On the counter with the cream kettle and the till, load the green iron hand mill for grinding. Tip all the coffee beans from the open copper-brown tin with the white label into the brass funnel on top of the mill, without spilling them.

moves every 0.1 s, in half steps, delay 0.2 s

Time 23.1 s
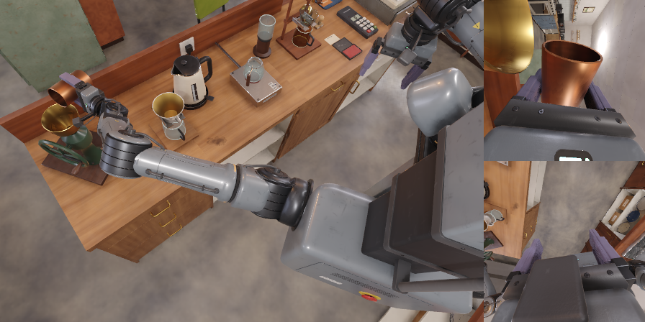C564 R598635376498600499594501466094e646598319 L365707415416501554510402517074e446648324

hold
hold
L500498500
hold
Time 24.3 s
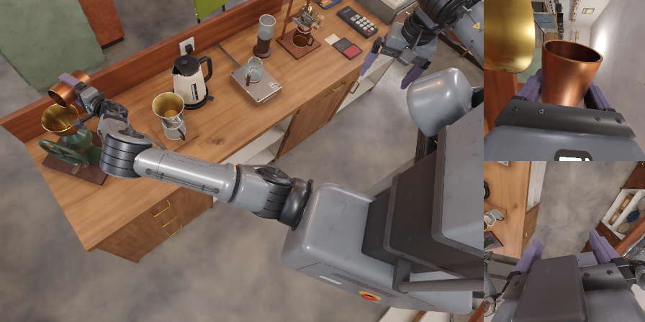C564 R598635376498600499594501466094e646598319 L365707415416500554509401514074e446649324

L499500498505500496500
L499498498506500498500
L499498498506500498500
L499500498505500496500
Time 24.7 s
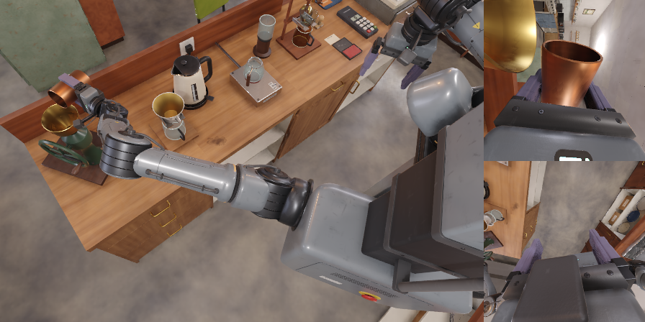C564 R598635376498600499594501466094e646598319 L365707415416500554507401511074e446649324

L499498498505500496500
L497498500506500498500
L498500501504500499500
L500500500504500499500
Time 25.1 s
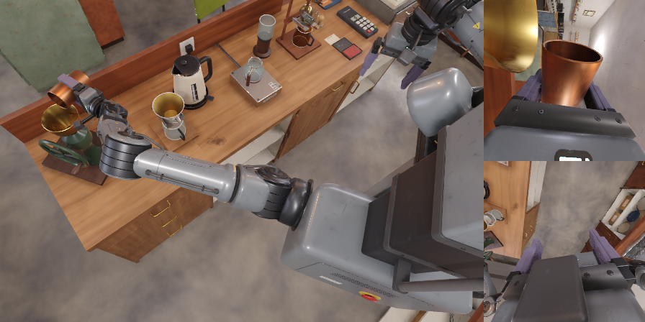C564 R598635376498600499594501466094e646598319 L365707414416500554505400507074e446649323

L499498498506500498500
L499498498505500496500
L499498498505500496500
L499498498506500498500
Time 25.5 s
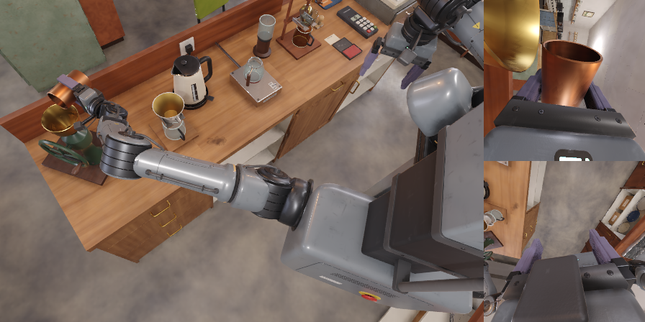C564 R598635376498600499594501466094e646598319 L364707414416499554503400503074e446650323

L499498498506500498500
L499498498505500496500
L498498497503500498500
L499498498504500499500
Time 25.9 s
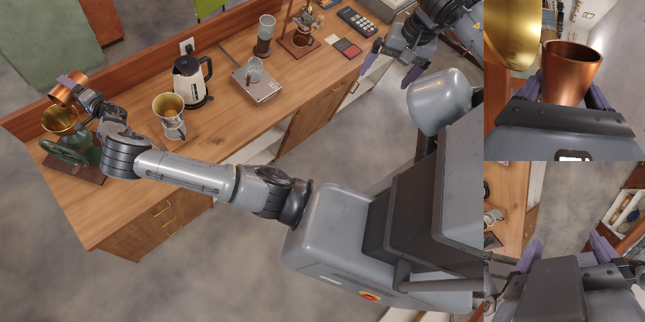C564 R598635376498600499594501466094e646598319 L364707414416498554501400499074e446650323

L499498498506500498500
L499500498506500498500
L499498498506500498500
L499498498505500496500
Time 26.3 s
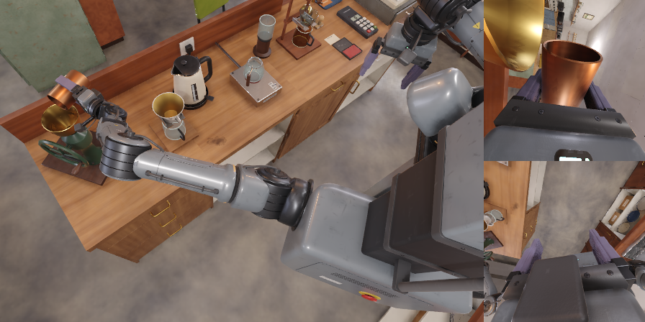C564 R598635376498600499594501466094e646598319 L364707413416498554500400496074e446650323

L499498498505500496500
L499500498506500498500
L499500498506500498500
L499498498
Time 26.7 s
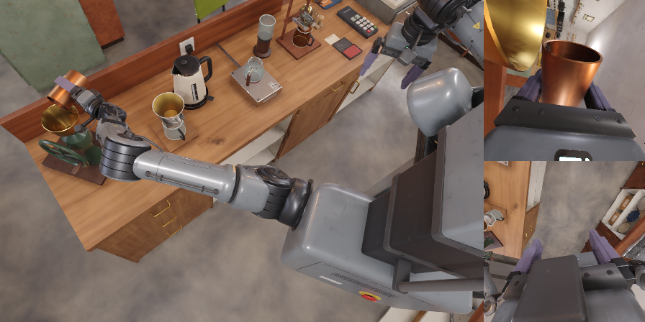C564 R598635376498600499594501466094e646598319 L364706413416497554498400492074e446650322

L498496497503500498500
L499498498505500496500
L499498498506500498500
L499498498506500498500
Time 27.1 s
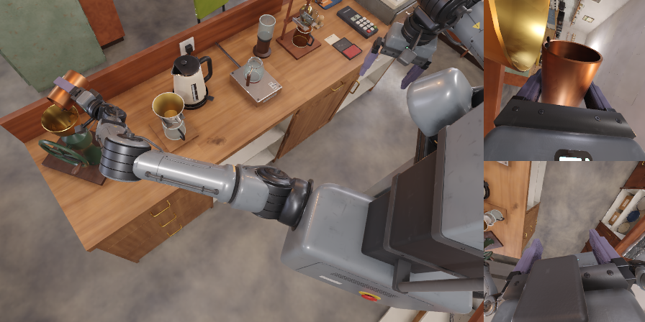C564 R598635376498600499594501466094e646598319 L364706413416497553496401489074e446650322

L499498498506500498500
L499498498506500498500
L499498498505500496500
L499498498505500496500
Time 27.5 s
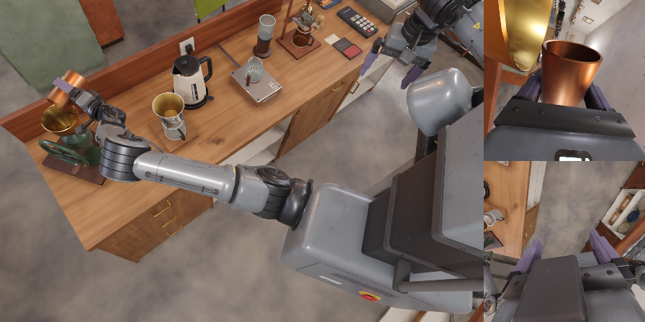C564 R598635376498600499594501466094e646598319 L364706412416496553494401484074e446650322

L498498497504500499500
L498498497504500499500
L499498498505500496500
L499498498505500496500e498506494
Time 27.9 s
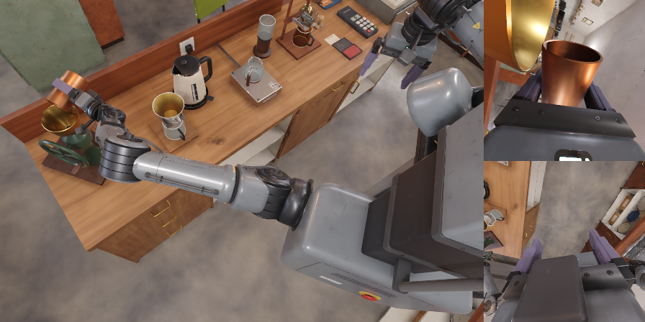C564 R598635376498600499594501466094e646598319 L363706412415496553493402480074e446650322

L499498498506500498500
L499498498506500498500
L498498497506500498500
L498498497
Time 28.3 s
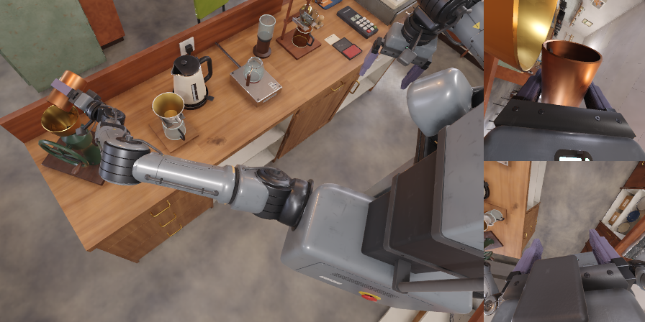C564 R598635376498600499594501466094e646598319 L363706411415495553491403477074e445651321

L499498498503500498500
L499498498505500496500
L499498498506500498500
L499498498
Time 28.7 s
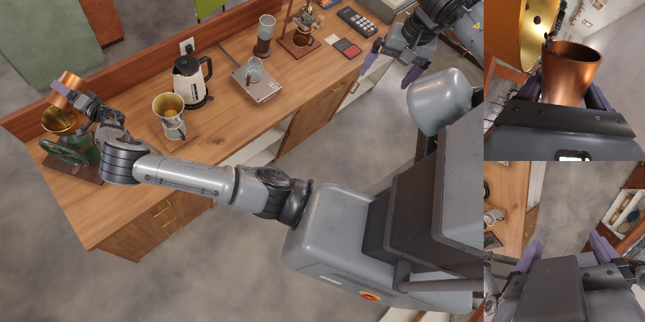C564 R598635376498600499594501466094e646598319 L363705411415495553489404474074e445651320

L500498500502500499500
hold
hold
hold
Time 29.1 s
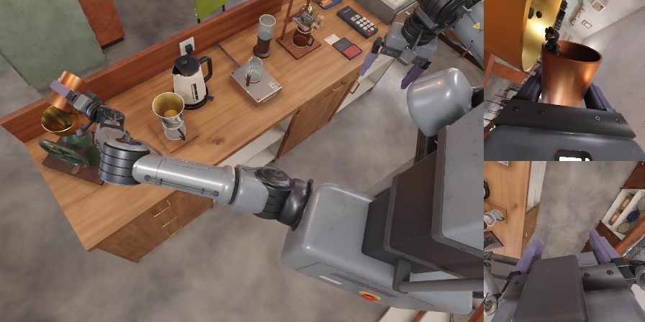C564 R598635376498600499594501466094e646598319 L363705410415495553488405471074e445651320

hold
hold
hold
hold
